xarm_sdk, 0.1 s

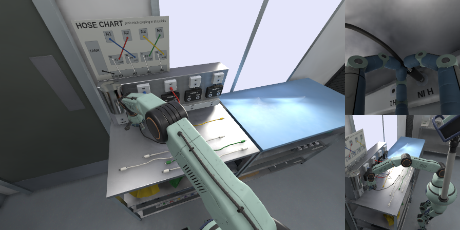R 652 247 35, 19 -10 -98, 92 38 14, 4, tips 0 -12 132, 12 4 133, -5 1 133. Base. Head -15 45. Camera 50 189 696, 68 -18 -71, -26 -97 0
arm.set_servo_cartesian([652.2, 247.2, 35.3, 171.7, 9.3, 110.9])
arm.set_gripper_position(25)
arm.move_thumb(0.0, -12.0, 132.2)
arm.move_index(12.5, 3.6, 132.7)
arm.move_middle(-5.3, 0.6, 132.7)
base.move(0.0, 0.0, 0.0)
head.move(-15.0, 44.9)

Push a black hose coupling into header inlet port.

arm.set_servo_cartesian([653.4, 247.9, 35.3, 171.6, 9.3, 110.9])
arm.set_gripper_position(0)
arm.move_thumb(0.0, -6.1, 128.3)
arm.move_index(2.1, 1.4, 127.5)
arm.move_middle(3.0, -1.8, 126.4)
base.move(-0.1, 0.0, 0.0)
head.move(-15.1, 44.9)
